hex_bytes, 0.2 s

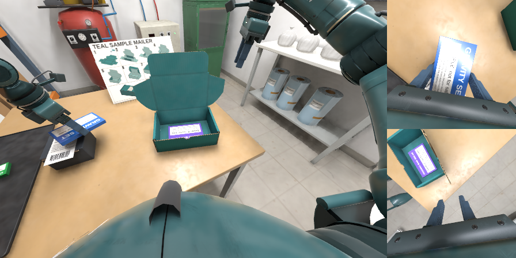R 163 166 494, -17 98 2, 10 0 99, 36. L -402 313 313, 11 98 19, 85 1 -52, 81. Base. Camera 433, 0 72 69, 100 0 0

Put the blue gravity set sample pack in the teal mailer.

800800800800800800AC5967A5E82B7817FF9AE572800800800
